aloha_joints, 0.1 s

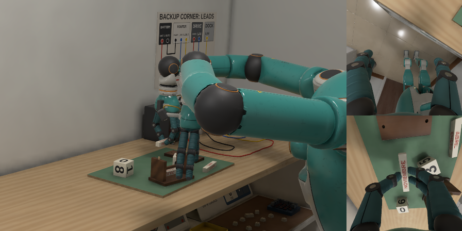R joints 100 71 -70 83 -86 89 60, 581 -310 92, 1 0 -100, -91 42 -1, 10, tips 0 -13 145, 12 13 146, -12 15 147. L joints 107 70 -62 121 -77 96 -13, 419 160 161, 0 0 -100, 0 -100 0, 126, tips 0 75 145, 12 -74 147, -12 -74 147. Torso joints 405. Camera 208 1465 564, 19 -96 -21, -98 -20 5
[1.867, 1.213, -1.088, 2.108, -1.349, 1.677, -0.225, 1.00, 0.000, 0.075, 0.145, 0.012, -0.074, 0.147, -0.012, -0.074, 0.147, 1.739, 1.236, -1.215, 1.443, -1.508, 1.555, 1.045, 0.08, 0.000, -0.013, 0.145, 0.012, 0.013, 0.146, -0.012, 0.015, 0.147, 0.405]

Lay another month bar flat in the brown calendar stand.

[1.866, 1.213, -1.089, 2.108, -1.350, 1.676, -0.226, 1.00, 0.000, 0.075, 0.145, 0.012, -0.074, 0.147, -0.012, -0.074, 0.147, 1.775, 1.218, -1.201, 1.591, -1.485, 1.593, 1.300, 0.00, 0.000, 0.000, 0.140, 0.012, 0.003, 0.142, -0.012, 0.005, 0.143, 0.405]
